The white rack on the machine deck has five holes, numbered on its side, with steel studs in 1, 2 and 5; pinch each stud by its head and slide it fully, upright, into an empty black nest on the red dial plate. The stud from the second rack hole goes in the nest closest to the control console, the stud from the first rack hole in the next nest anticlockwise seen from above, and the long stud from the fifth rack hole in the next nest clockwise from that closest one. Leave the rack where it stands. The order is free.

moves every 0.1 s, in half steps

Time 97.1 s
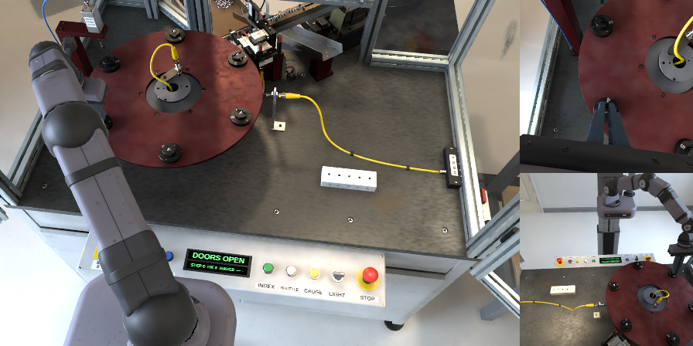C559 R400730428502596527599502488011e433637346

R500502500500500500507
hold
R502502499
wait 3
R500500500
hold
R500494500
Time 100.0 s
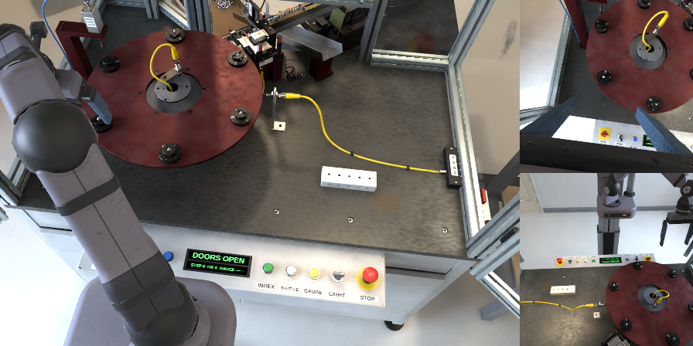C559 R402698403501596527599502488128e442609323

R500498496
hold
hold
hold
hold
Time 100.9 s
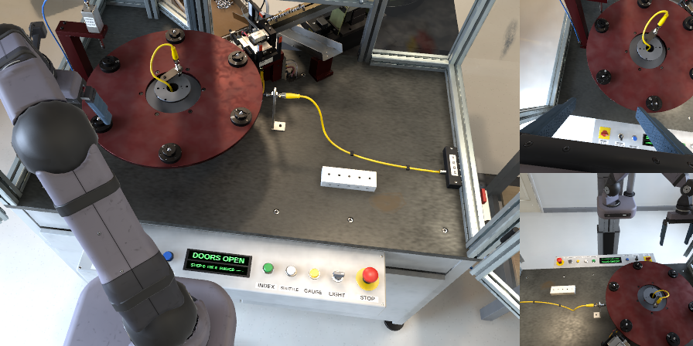C559 R402698403501596526599502488128e442608323

done
